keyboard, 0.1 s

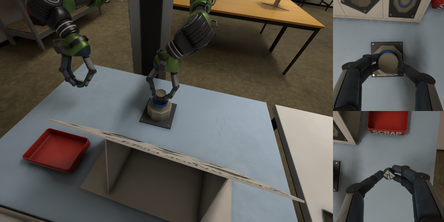R -271 374 444, -2 92 -39, -100 0 6, 17, tips 0 -18 145, 12 16 146, -12 16 146. L 13 395 429, -13 92 -38, -94 0 33, 32, tips 0 25 145, 12 -25 146, -12 -23 146. Base. Camera 1316, 7 75 66, 100 -9 0

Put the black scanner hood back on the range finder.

R> x15 L> x1 thumb 0 4 1 index 0 -4 1 middle 0 -3 1
